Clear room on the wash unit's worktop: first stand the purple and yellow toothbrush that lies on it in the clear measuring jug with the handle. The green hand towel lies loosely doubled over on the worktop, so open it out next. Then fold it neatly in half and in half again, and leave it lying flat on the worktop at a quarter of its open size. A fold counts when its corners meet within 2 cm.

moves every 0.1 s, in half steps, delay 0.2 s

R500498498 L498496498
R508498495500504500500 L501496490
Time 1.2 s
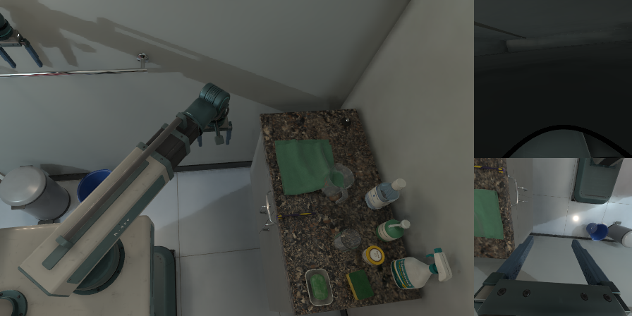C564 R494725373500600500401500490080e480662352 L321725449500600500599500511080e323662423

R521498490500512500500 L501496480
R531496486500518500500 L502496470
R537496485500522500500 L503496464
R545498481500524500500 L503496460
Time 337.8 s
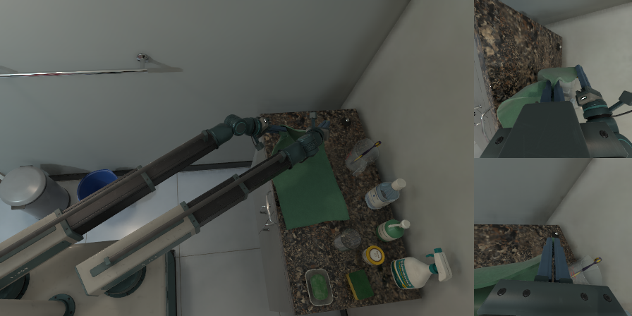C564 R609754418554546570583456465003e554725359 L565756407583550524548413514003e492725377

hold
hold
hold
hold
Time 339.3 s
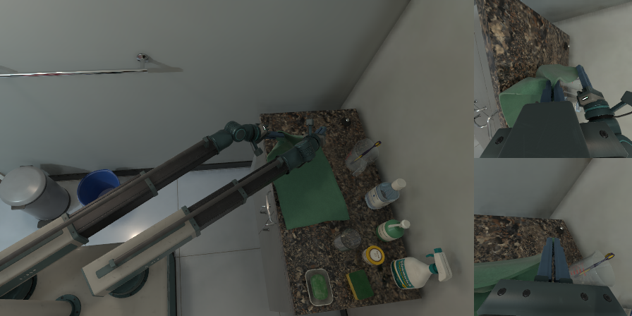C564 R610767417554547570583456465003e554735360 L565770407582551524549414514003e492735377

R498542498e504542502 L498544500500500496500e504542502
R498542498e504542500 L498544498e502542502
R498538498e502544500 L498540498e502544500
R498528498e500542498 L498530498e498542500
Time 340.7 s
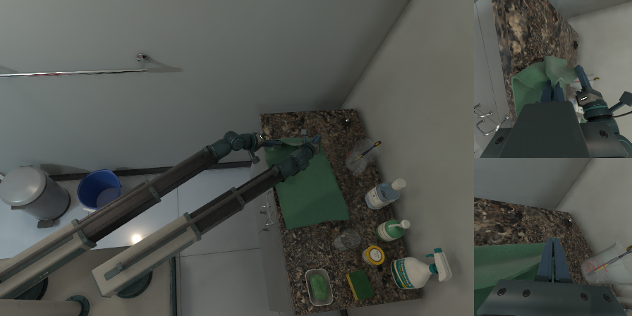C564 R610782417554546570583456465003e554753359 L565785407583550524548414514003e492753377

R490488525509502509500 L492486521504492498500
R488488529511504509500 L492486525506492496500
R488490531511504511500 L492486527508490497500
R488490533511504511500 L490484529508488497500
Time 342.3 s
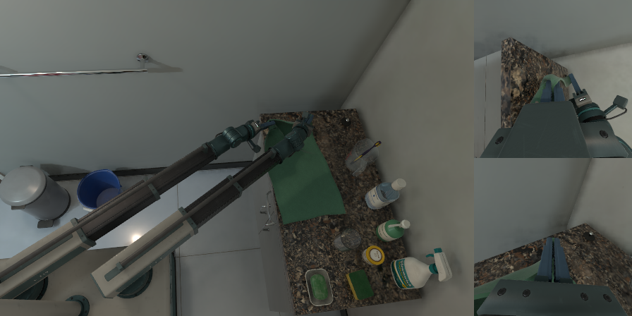C564 R603779443548540578586493450003e553753378 L558778430575538554541409508003e491753381

R498492498
hold
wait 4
R498498498 L498498500
R498510498e504516500 L498512500e502516502
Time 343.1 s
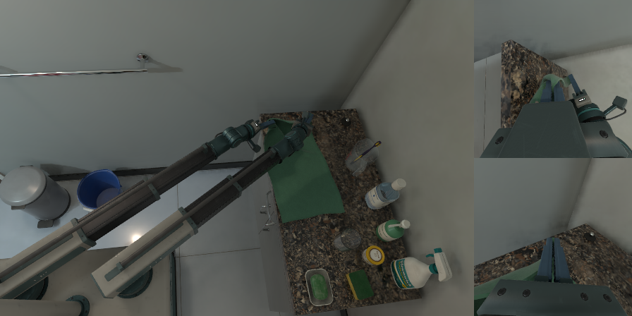C564 R603779443549539578586494450003e553754378 L558778430575537555540409508003e491754381

R500528498e504532500 L498530498e502532502
R500540498e504542502 L498540498e502542500
R498542498e504544502 L498542498e502544500
R498536498e502542500 L498536498e502542500
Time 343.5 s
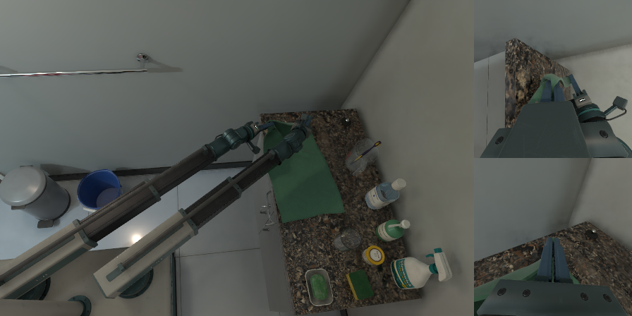C564 R603784443548539578586494450003e553757378 L558783431575538555540409508003e491757381

R498522498e502530500 L498524498e502530500
hold
hold
hold
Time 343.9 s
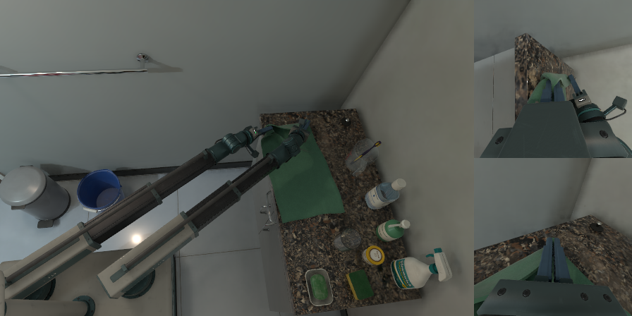C564 R603792443549539578586494450003e553766378 L558791431575537555540409508003e491766381

hold
L500494498500500500515
L498494498500500500506
L498494498
hold
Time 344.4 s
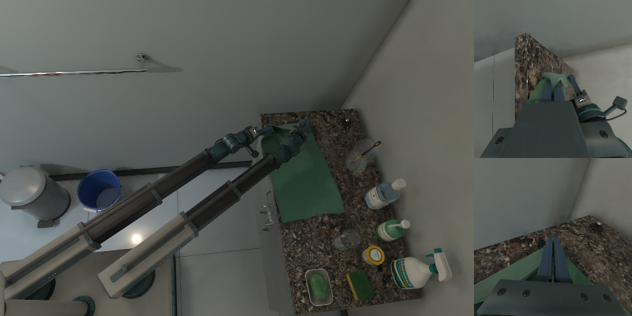C564 R603792443549539578586494450003e553766378 L558791431575538555540409508003e491766381

hold
hold
hold
hold
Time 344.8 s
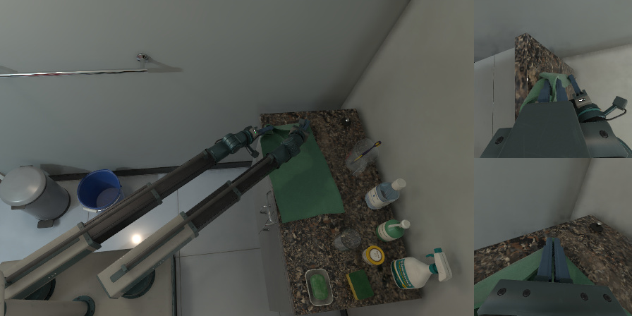C564 R603792443549539578586494450003e553766378 L558791431575538555540409508008e491766381

L498494498500500500510
hold
hold
hold
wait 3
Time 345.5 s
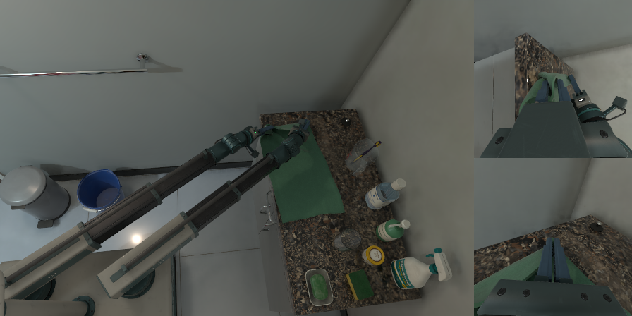C564 R603792443549539578586494450003e553766378 L558791431575538555540409508018e491766381

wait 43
L498494498500500500509
hold
hold
hold
hold
hold
L498494498500500500505
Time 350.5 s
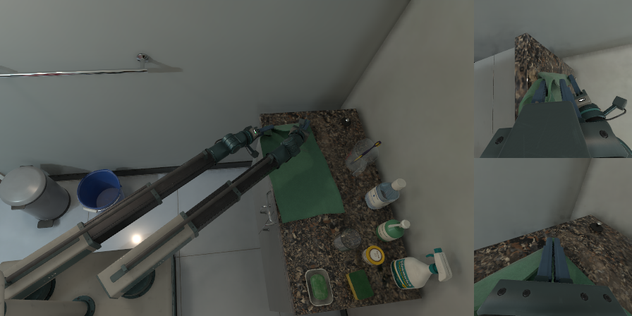C564 R603792443549539578586494450003e553766378 L558791431575537555540409508027e491766381

hold
hold
L496494498
L492492495500500498500
R502494500 L485488489502500498500
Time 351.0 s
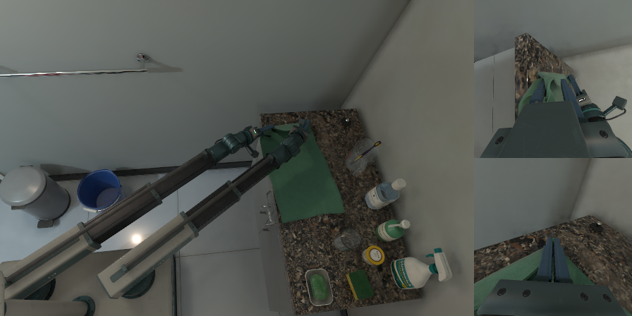C564 R603792443549539578586494450003e553766378 L558791431575537555540409508032e491766381

R508494505 L477486484504500496505
R514494507 L471482482504500494500
R515494509 L467480482504500494500
R515494509 L465480479504500494500
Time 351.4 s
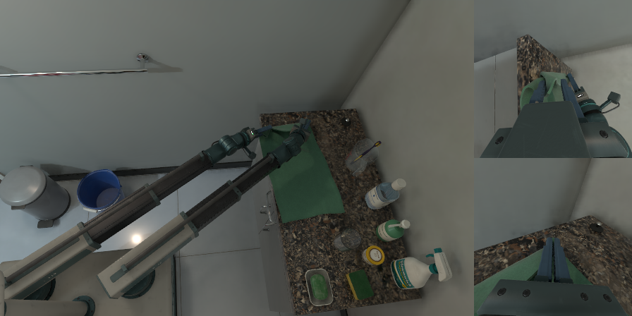C564 R604792444548539578586494450003e554766379 L554789428576535555538408506032e488766379

R517494509 L467482480504500494503
R517494511 L469482480504500496500
R517494511502500502500 L469482480506502496500
R519494513 L469482480508504497500
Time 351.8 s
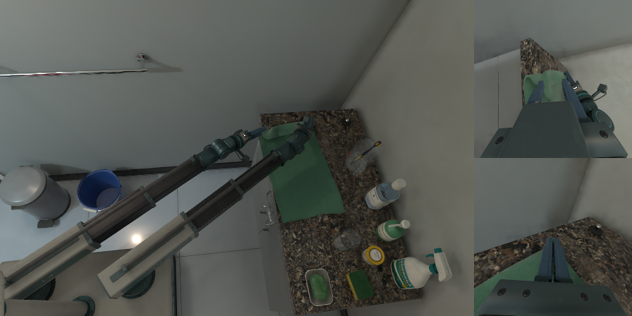C564 R608792447548539578586494450003e557766381 L548786424577530556534406503037e480766374

R519494513 L471480482508504499500
R519496513500500502500 L473482482510502499500
R519496511 L473482482510502499503
R519494511 L473482480512504501500
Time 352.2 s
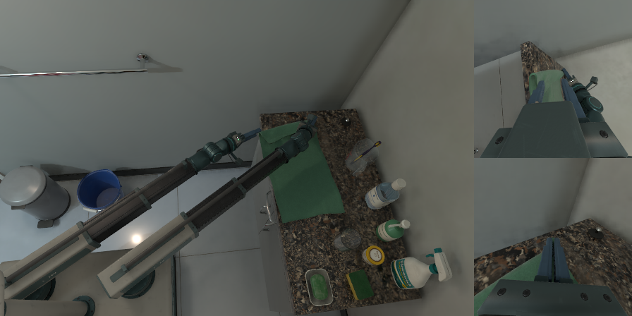C564 R613792450548540578586495450003e562766385 L541783421579526556533406497035e473766370

R517494513502500502500 L473482482512504501504
R515494513 L477482482510504501500
R515496513500500502500 L479484482510504501500
R513496511 L479484484508504501500
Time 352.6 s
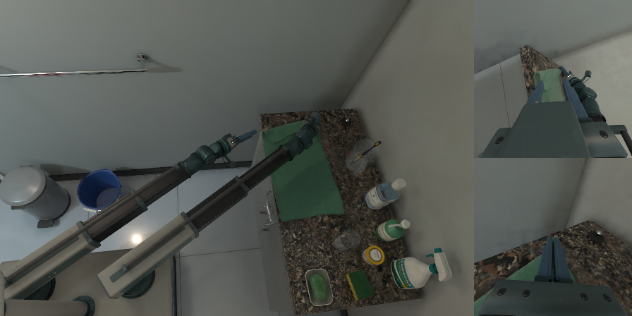C564 R617792453547540578586496450003e567766388 L536780417580521556533406488039e466766366

R513494509500500502500 L481486487508504501500
R508494505 L487488491506502500500
L494492496502500500504
hold
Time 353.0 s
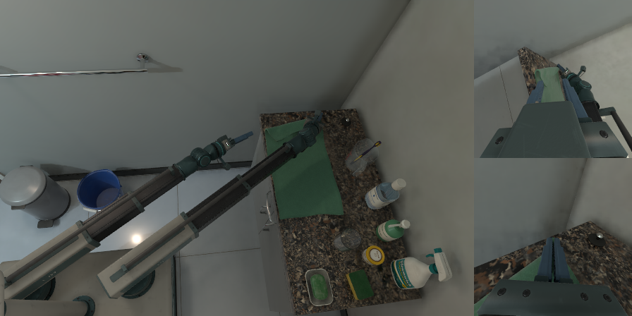C564 R620793456547541578586497450003e571766391 L532778414581518555533407481039e461766364

hold
hold
L498494498500500500504
L498494498500500500497
